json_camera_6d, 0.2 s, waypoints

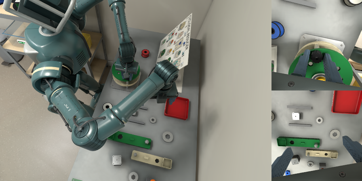R 88 49 694, -4 51 86, 100 -3 6, 110. L -48 -74 916, -3 51 86, -97 -22 9, 31. Base. Camera 883, 3 -51 -86
{"right": {"position": [0.088, 0.049, 0.694], "rotation": [-0.059, -0.859, 0.508, 0.998, -0.032, 0.062], "gripper": 0.110}, "left": {"position": [-0.048, -0.074, 0.916], "rotation": [-0.234, 0.832, -0.502, -0.972, -0.219, 0.090], "gripper": 0.031}, "base": [0.000, 0.000, 0.000]}

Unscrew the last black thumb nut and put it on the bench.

{"right": {"position": [0.088, 0.049, 0.694], "rotation": [-0.059, -0.859, 0.508, 0.998, -0.032, 0.062], "gripper": 0.110}, "left": {"position": [-0.048, -0.074, 0.916], "rotation": [-0.220, 0.837, -0.500, -0.975, -0.202, 0.089], "gripper": 0.039}, "base": [0.000, 0.000, 0.000]}
